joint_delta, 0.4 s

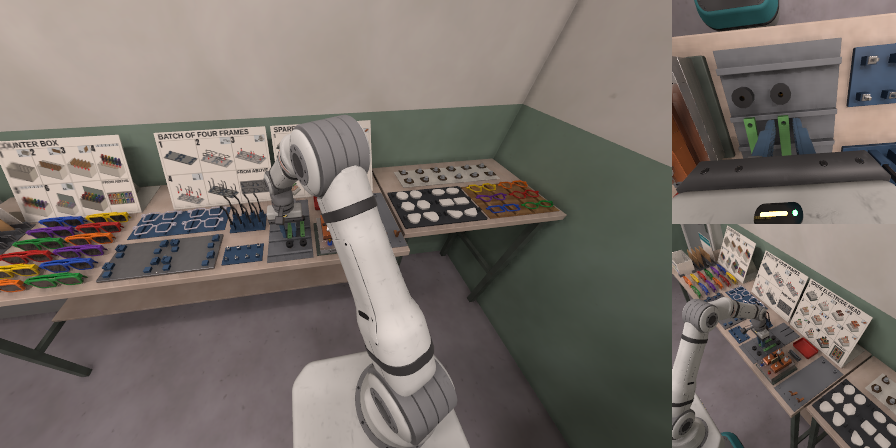R joints -22 35 96 0 49 23, 582 210 21, 0 0 -100, 2 100 0, 25. Torso joints 405. Base. Camera 4 136 616, 70 -12 -70, -17 -99 0

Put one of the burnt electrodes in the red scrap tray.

R501479490500531537494
